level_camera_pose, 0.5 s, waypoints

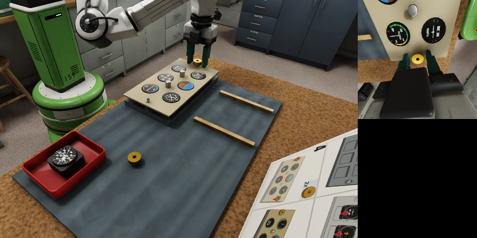R 77 356 709, 0 100 1, -88 0 48, 44. Camera 421, 2 66 75, 100 -4 0
R519589427500600501412500548044

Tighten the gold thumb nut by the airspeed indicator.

R519589427500600500407500464044
